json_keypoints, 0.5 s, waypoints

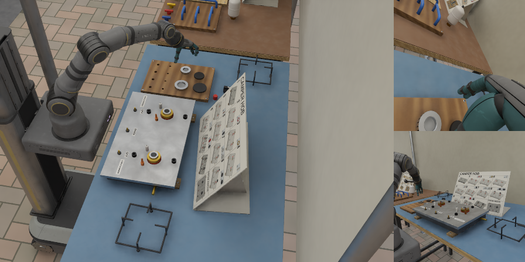R 456 378 84, 0 0 -100, 70 71 0, 81, tips 13 -11 103, 19 86 105, 5 89 105. Base. Camera 713 -1008 1229, -9 65 -76, 98 17 3
{"arm": {"points": [455.6, 378.4, 203.8, 420.2, 342.3, 83.9, 490.9, 413.9, 83.7], "thumb": [12.7, -10.6, 103.2], "index": [19.5, 85.9, 105.3], "middle": [5.1, 89.2, 105.4]}, "base": [0.0, 0.0, 0.000]}

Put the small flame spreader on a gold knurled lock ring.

{"arm": {"points": [456.8, 380.4, 175.9, 425.5, 348.6, 56.0, 487.9, 411.7, 55.8], "thumb": [12.7, 1.4, 104.8], "index": [20.2, 79.9, 105.2], "middle": [5.1, 78.4, 105.3]}}
